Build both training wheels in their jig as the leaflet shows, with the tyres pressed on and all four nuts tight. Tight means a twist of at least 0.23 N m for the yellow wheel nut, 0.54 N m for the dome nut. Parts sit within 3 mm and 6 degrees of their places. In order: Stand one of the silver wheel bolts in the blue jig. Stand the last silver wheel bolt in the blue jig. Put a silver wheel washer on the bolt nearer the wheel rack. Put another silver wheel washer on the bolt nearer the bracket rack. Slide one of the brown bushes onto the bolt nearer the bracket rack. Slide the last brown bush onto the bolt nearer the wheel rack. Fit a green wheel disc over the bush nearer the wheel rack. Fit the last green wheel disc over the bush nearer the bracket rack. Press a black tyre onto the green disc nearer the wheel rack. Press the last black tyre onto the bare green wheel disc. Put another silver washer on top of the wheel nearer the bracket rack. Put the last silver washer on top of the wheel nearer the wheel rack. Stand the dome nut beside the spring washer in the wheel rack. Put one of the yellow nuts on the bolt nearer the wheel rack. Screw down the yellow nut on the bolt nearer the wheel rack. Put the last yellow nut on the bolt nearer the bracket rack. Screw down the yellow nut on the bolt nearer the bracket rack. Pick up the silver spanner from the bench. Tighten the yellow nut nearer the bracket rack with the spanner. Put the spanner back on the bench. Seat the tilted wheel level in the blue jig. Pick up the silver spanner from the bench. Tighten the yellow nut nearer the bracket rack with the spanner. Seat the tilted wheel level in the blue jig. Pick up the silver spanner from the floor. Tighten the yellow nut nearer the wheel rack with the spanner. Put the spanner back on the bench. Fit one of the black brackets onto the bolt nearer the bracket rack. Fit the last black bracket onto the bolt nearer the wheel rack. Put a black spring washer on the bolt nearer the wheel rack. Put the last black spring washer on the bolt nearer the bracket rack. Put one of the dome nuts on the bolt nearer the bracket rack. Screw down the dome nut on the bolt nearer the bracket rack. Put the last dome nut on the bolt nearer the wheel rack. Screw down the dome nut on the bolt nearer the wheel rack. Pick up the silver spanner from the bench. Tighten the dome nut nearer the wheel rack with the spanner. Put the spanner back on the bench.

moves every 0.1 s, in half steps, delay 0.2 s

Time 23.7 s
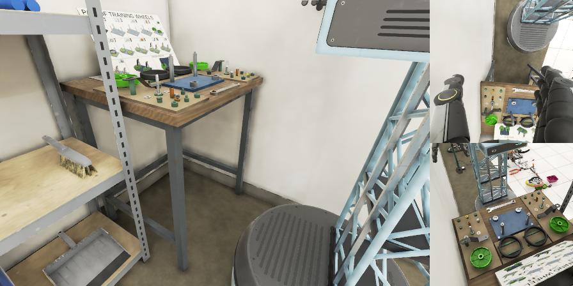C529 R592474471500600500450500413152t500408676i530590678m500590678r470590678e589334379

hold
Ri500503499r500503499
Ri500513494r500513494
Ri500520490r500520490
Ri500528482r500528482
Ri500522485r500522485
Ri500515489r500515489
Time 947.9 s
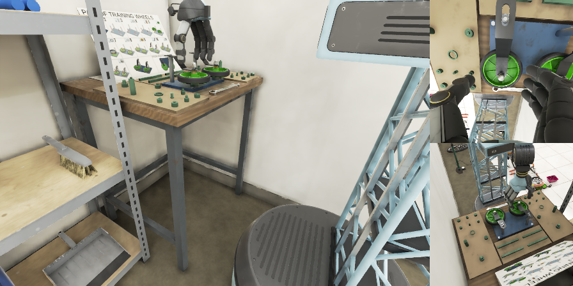C529 R483520456500600500554500584099t500433676i530555678m500555678r470555678e525358402

Rt500511500i500488500m500488500r500488500
Rt500511500i500488500m500488500r500488500
Rt500510500i500488500m500488500r500488500
Rt500511500i500488500m500488500r500488500
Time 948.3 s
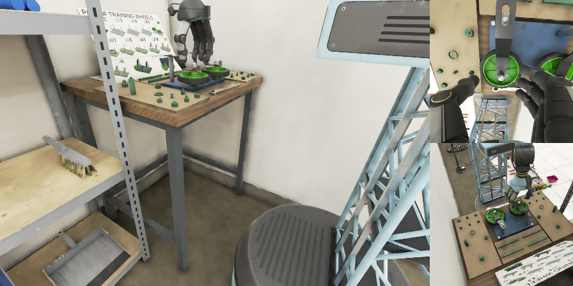C529 R483520456500600500554500584074t500444676i530541678m500541678r470541678e525358402

Rt500511500i500489500m500488500r500489500
Rt500512500i500495500m500495500r500495500
Rt500512500i500496500m500495500r500496500
Rt500512500m500498500
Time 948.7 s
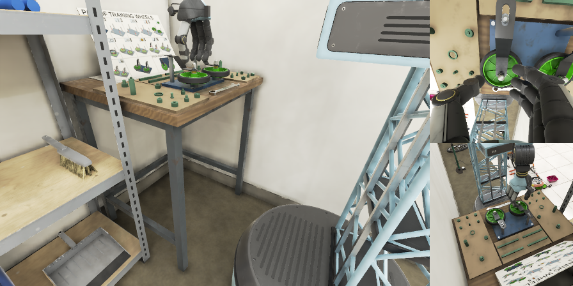C529 R483520456500600500554500584049t500455676i530528678m500528678r470528678e525358402

Rt500512500i500498500r500498500
Rt500501500i500498500m500498500r500498500
Rt500503499i500497499m500497499r500497499
Rt500502500i500499500m500499500r500499500
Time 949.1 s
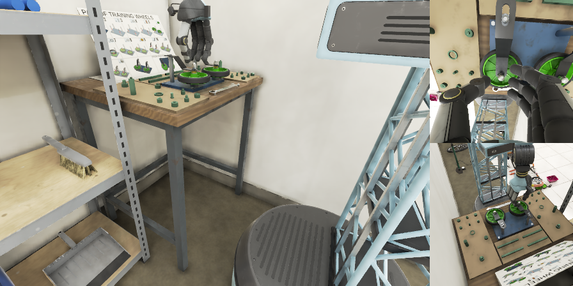C529 R483520456500600500554500584033t500469676i530525678m500525678r470525678e525358402

Rt500501500
Rt500503500i500499500m500499500r500499500
Rt500501500i500501500m500501500r500501500
hold
R500502500t500502500i500499500m500499500r500499500
Rt500505498i500497499m500498499r500497499
hold
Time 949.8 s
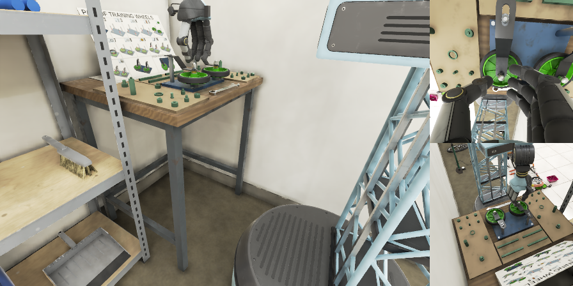C529 R483520456500600500554500584030t500471676i530524678m500524678r470524678e525358402

Rt500501500i500501500m500501500r500501500
R500500500m500502501
R500502500i500503501
Rt500500501
hold
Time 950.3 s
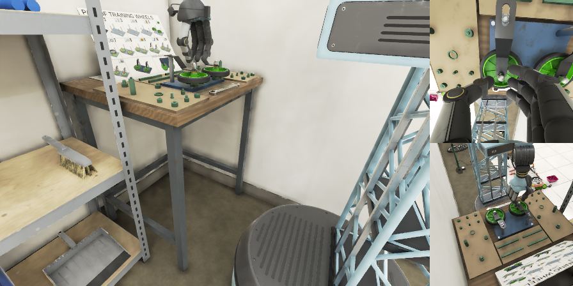C529 R483520456500600500554500584028t500473675i530524678m500524678r470524678e525358402

hold
R500502500
hold
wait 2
R500502500
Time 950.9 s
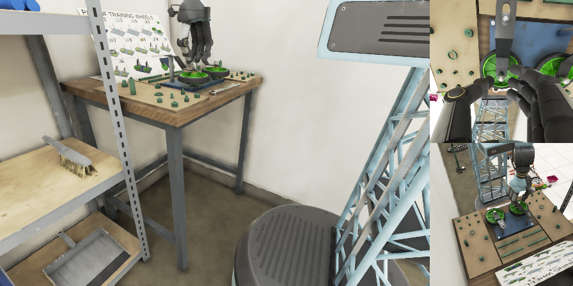C529 R483521456500600500554500584027t500473676i530524678m500524678r470524678e525358402

R500504500
R500506500
R500508500
R500508500
R502508500
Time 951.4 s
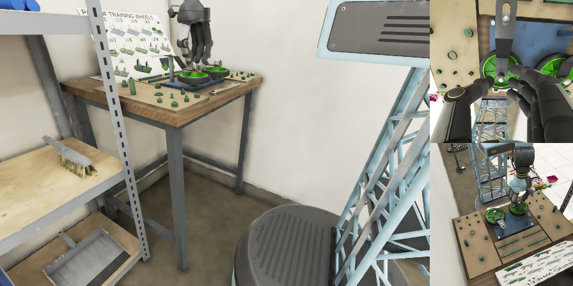C529 R483522456500600500554500584027t500473676i530524678m500524678r470524678e524359403

R502508500
R502510500
R500510500
R500508500
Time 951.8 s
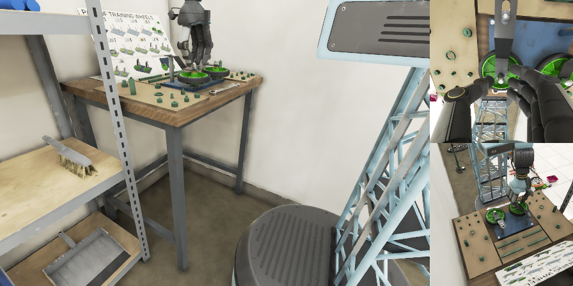C529 R483523456500600500554500584027t500473676i530524678m500524678r470524678e523360404

R500508498
hold
R498504500
hold
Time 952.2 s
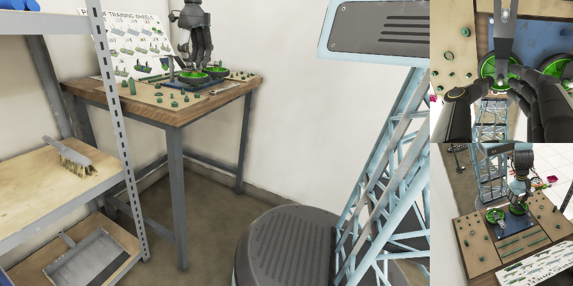C529 R483525456500600499554500584027t500473676i530524678m500524678r470524678e522361404

R500500500
hold
hold
hold
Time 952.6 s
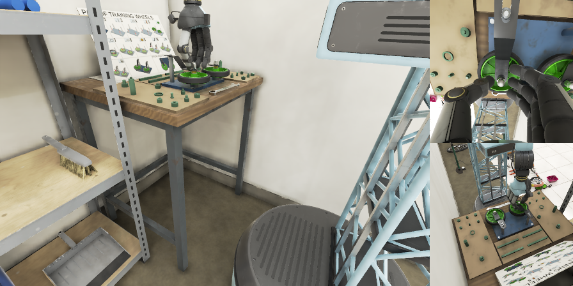C529 R483526456500600500554500584027t500473676i530524678m500524678r470524678e522361404

Rt500501500i500499500m500498500r500499501
Rt500505500i500495500m500495500r500496501
Rr500496500
Rt500505500i500495500m500495500r500494500
Rt500505500i500495500m500494500r500494500
Rt500505500i500495500r500495500
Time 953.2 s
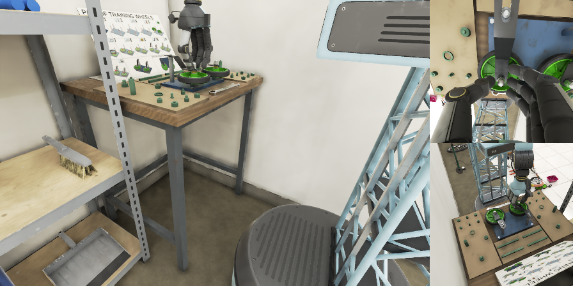C529 R483526456500600500554500584020t500477676i530520678m500520678r470521678e522361404

Rt500502500i500495500m500498500r500494500
Rt500499500i500495500m500500499r500494500
Ri500495500r500494500
Ri500495500r500494500
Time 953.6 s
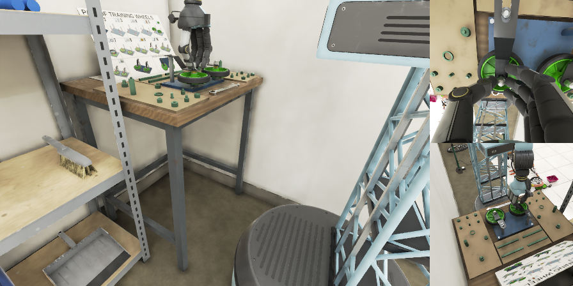C529 R483526456500600500554500584015t500480676i530515678m500518679r470514678e522361404

Ri500495500r500495500
Ri500495500
Rt500504499i500500499m500498500r500499499
Rt500507498i500500499m500497499r500499498
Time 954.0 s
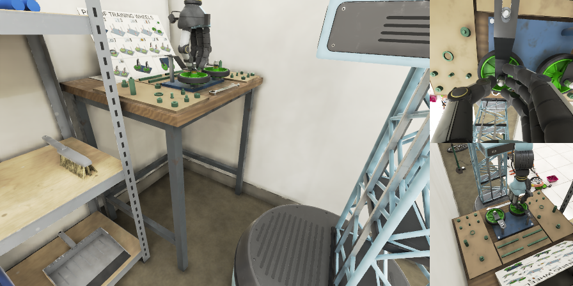C529 R483526456500600500554500584016t500478676i530510678m500518678r470508679e522361404

R500500500500506500500
R500502500500534500500i500499499m500496498r500498499
R500502500500566500500i500499500m500495499r500499500
R500500500500586500500
